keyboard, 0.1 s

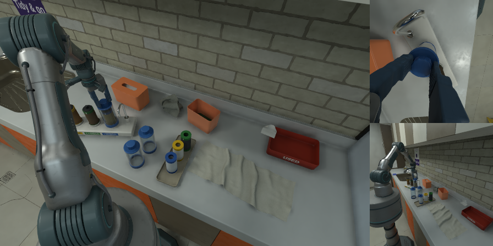R -421 691 711, -1 100 0, -73 0 -69, 40. Base. Camera 901, 1 76 65, 100 -1 0

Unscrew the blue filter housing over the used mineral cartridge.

> d2 s2 q6 x9
